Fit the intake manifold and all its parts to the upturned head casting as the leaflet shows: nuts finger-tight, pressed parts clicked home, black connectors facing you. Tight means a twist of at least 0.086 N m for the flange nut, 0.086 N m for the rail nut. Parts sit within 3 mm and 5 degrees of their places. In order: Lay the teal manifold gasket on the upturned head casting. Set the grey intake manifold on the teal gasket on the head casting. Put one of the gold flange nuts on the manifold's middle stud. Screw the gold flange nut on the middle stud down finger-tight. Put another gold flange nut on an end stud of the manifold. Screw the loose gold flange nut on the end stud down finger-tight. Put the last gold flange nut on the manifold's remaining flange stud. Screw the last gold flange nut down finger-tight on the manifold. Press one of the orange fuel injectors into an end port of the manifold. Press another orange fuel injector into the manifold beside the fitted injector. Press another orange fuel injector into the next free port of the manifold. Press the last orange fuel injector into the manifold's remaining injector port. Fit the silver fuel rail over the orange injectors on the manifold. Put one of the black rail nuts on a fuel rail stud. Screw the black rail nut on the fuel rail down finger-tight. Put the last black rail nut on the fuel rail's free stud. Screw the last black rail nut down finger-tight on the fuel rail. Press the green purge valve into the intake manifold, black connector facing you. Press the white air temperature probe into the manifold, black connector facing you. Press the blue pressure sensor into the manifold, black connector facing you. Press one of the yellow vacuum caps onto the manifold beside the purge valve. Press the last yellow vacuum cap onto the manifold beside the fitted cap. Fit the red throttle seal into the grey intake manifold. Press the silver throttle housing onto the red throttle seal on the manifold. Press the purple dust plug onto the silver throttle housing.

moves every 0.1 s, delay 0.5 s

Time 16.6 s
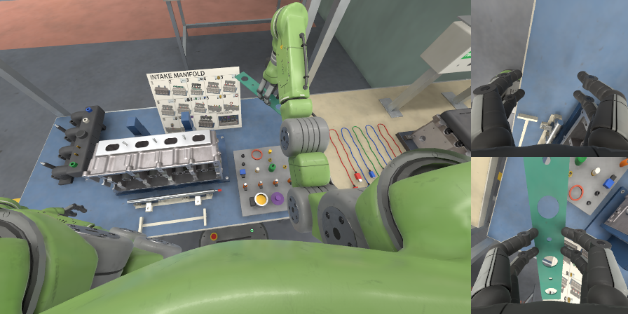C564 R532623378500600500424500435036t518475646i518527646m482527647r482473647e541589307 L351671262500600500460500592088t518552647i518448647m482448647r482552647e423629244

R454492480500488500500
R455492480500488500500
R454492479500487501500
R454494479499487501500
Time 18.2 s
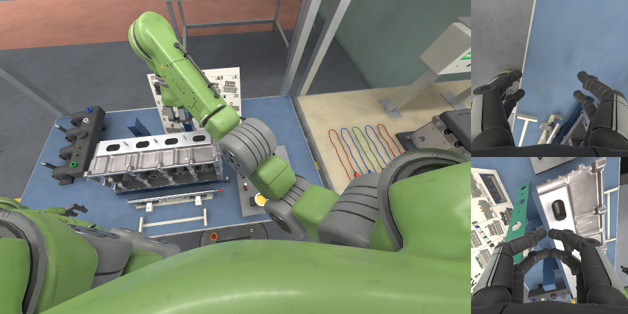C564 R453616344501600499487499401011t518484644i518511643m482513643r482488644e506579294 L351672262500600500460500592088t518552647i518448647m482448647r482552647e424630244

hold
hold
hold
hold
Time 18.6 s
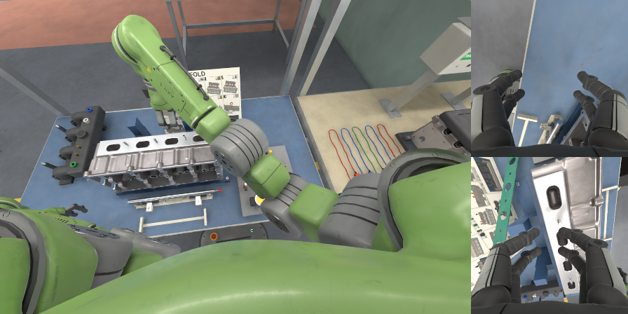C564 R448616342501600500492500400029t518477647i518522646m482523647r482478647e502579293 L352672262500600500460500592088t518552647i518448647m482448647r482552647e424630244

hold
hold
hold
hold
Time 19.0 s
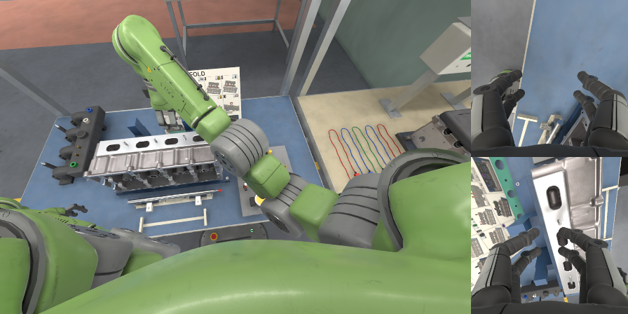C564 R448616342500600500492500400030t518477647i518522646m482523647r482478647e502579293 L352672262500600500460500592088t518552647i518448647m482448647r482552647e424630244

hold
R509499504500505500500
R518500510500511500500
R532502520500520500500
R543504528500527500500
R551509534500533500500e524507513
R554516535500535500500e525509513
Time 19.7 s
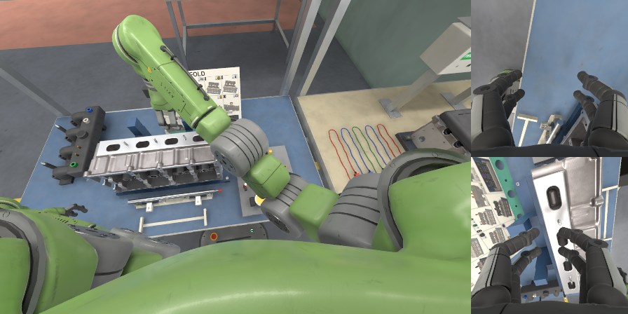C564 R448616342500600500492500400030t518477647i518522646m482523647r482478647e502579293 L352672262500600500460500592088t518552647i518448647m482448647r482552647e424630244

R554523535500535500500e525514513
R552529533501534500500e523520514 Le499501500
R548535531501531500500
R545540529501529499500
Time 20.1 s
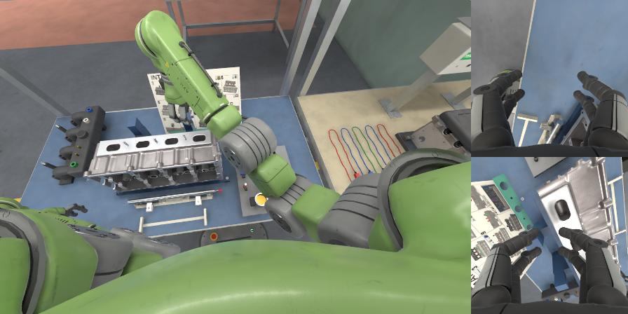C564 R462617352500600500460500408030t518477647i518522646m482523647r482478647e511582297 L352672262500600500460500592088t518552647i518448647m482448647r482552647e424630244

R538548525501525499500
R531555520501520500500e513531507 Le499499500
R524561515501515500500
R519563511501512500500
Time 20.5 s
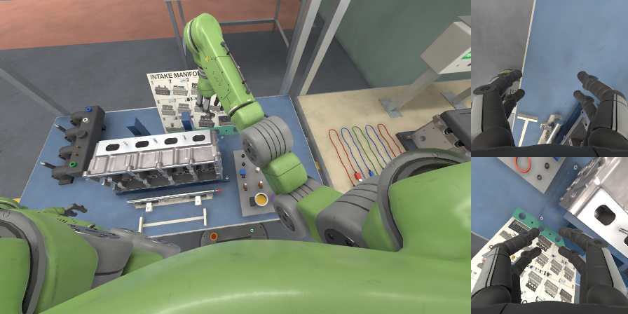C564 R481625365500600499425499434030t518477647i518522646m482523647r482478647e518586301 L351671262500600500460500592088t518552647i518448647m482448647r482552647e423630244

R516562509501511500500
R515556509501510501500
R511541507502507501500
R507525504502504500500
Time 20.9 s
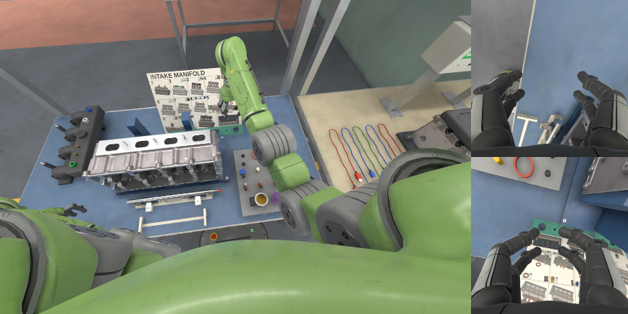C564 R497645376500600499406500466030t518477647i518522646m482523647r482478647e525599306 L351671262500600500460500592088t518552647i518448647m482448647r482552647e423630244

R504512501
R502504500
hold
R500500499
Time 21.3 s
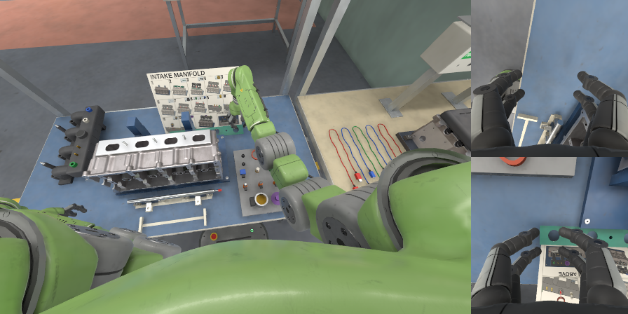C564 R505671381500600499401500483030t518477647i518522646m482523647r482478647e529610308 L351671262500600500460500592088t518552647i518448647m482448647r482552647e423630244

hold
hold
hold
hold
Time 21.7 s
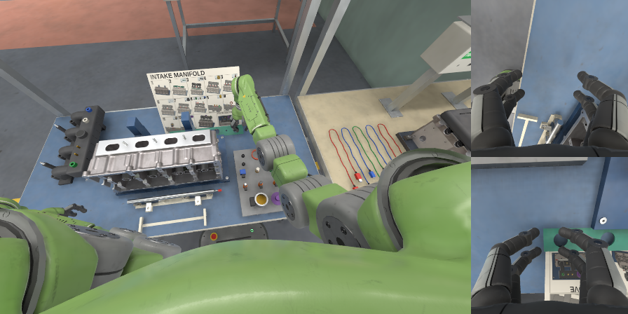C564 R507678382500600500401500487030t518477647i518522646m482523647r482478647e529613308 L351671262500600500460500592088t518552647i518448647m482448647r482552647e423630244

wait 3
R502501500t500498500i500502500m500502500r500498500
R503504501500501501500t500497500i500504500m500503500r500496500
R503508501m500503500r500497500
R502512500
R502515500
R502516499
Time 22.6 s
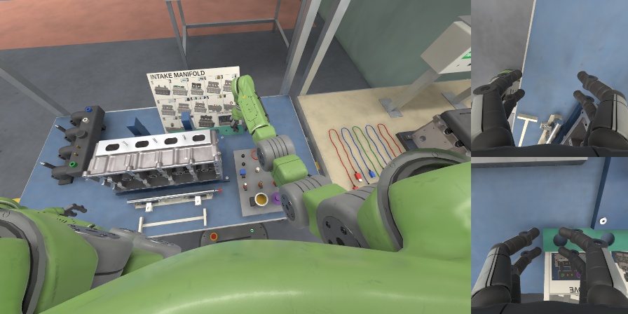C564 R506678382500600500401500486030t518477647i518522646m482523647r482478647e529613308 L351671262500600500460500592088t518552647i518448647m482448647r482552647e423630244

R501514499
R501512499
R503506500500500500500
R507501500
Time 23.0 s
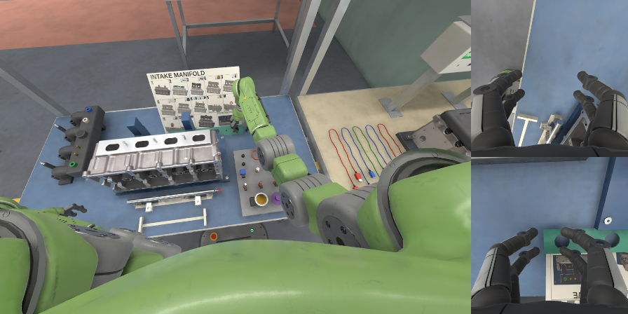C564 R507682383500600500401500487036t518474647i518526646m482526647r482474647e530614309 L351671262500600500460500592088t518552647i518448647m482448647r482552647e423630244

R514499501
R522500502500500499500
R532499503
R539499503501500498500
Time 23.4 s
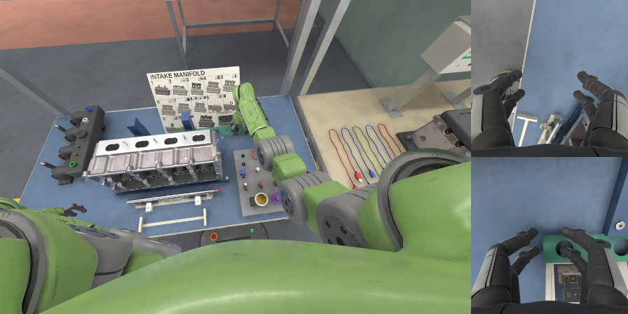C564 R507688383500600500401500487036t518474647i518526646m482526647r482474647e530615309 L351671262500600500460500592088t518552647i518448647m482448647r482552647e423630244

R544499504501500498500
R545499505500500498500m500498500
R545499505500500497500
R544499505
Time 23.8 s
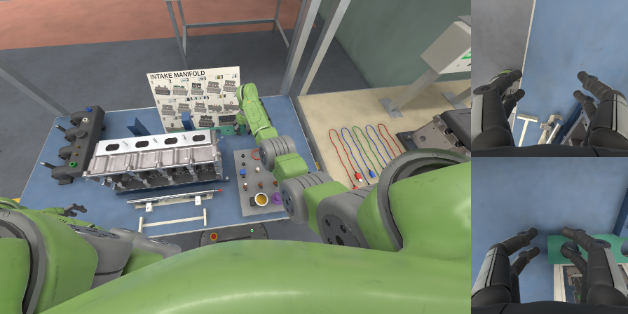C564 R512689384500600500401500487036t518474647i518526646m482527647r482474647e532615310 L351671262500600500460500592088t518552647i518448647m482448647r482552647e423630244

R544499504501500497500
R545499504501500497500m500497499
R545499505500500497500
R544498505500500498500
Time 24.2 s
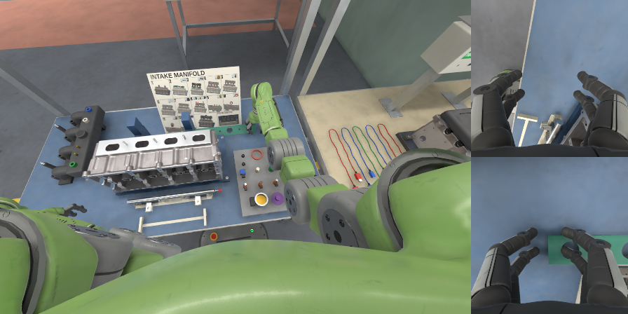C564 R530688386502600500401503487036t518474647i518526646m482527647r482474647e539616310 L351671262500600500460500592088t518552647i518448647m482448647r482552647e423630244

R544498505501500497500
R544499504
R543499504500500497500
R541498504m500499500
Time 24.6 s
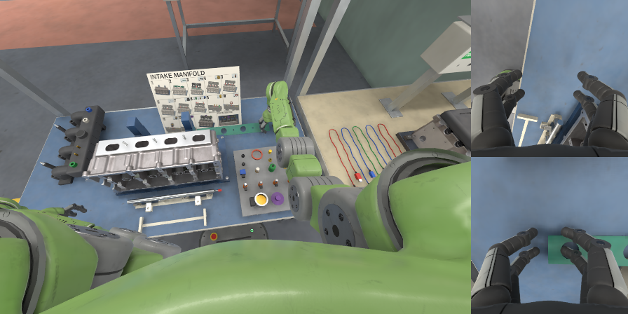C564 R548688388506600501401506487036t518474647i518526646m482527647r482474647e546616311 L351671262500600500460500592088t518552647i518448647m482448647r482552647e423630244

R536499502
R531499499501500499500
R526499497e511493502
R523499497m500499500e510492503
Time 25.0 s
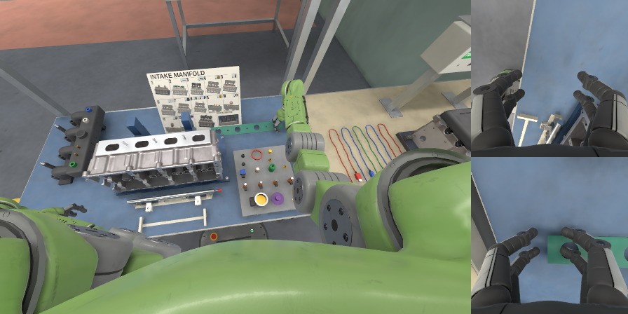C564 R566688390509600501401509487036t518474647i518526646m482525646r482474647e553613313 L351671262500600500460500592088t518552647i518448647m482448647r482552647e423630244

R517499498m500501500e508494503
R513500498m500501500e505498502
R508497498r500489502
R504492497t500498500r500486502
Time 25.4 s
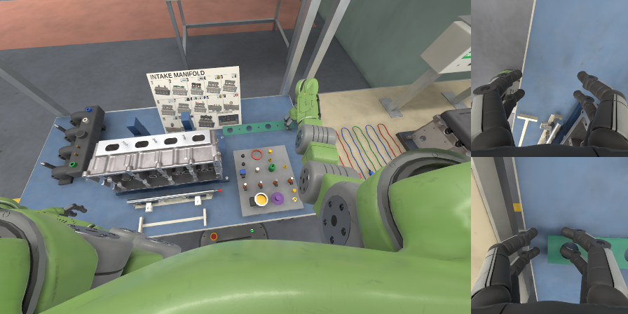C564 R582688391511599501402511487036t518474647i518526646m482526646r482474647e560610316 L351671261500600500460500592088t518552647i518448647m482448647r482552647e423630244

R499484497r500483503
R495477497r500482503
R492479498r500490501
R492484499r500501500
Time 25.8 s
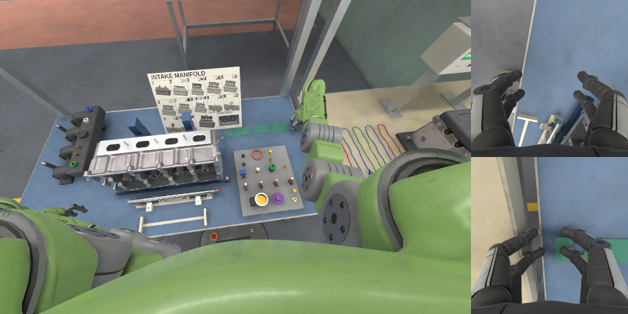C564 R589688391512599502402512486035t518476647i518526646m482526646r482485645e564608317 L351672262500600500460500592088t518552647i518448647m482448647r482552647e424630244

R495491499r500505499
hold
hold
hold
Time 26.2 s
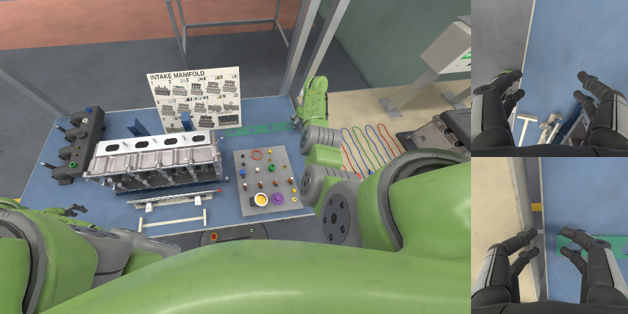C564 R587682390512599502402512487037t518474647i518526646m482526646r482471647e562609314 L351671261500600500460500592088t518552647i518448647m482448647r482552647e423630244

R496500499500496500500t500494500i500506500m500506500r500495500
R490500499500491501500t500490500i500510500m500510500r500491500
R480502499500483501500
R473503498499476502500
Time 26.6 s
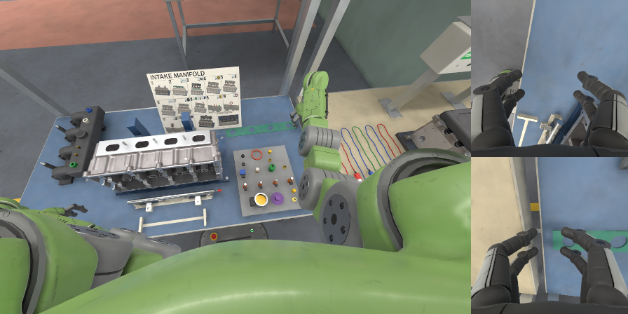C564 R586678390512599502402512487037t518474647i518526646m482526646r482472647e561608314 L351672262500600500460500592088t518552647i518448647m482448647r482552647e423630244

R466504498499469502500
R464503499499466502500
R462504499498465502500
R461504499498465503500
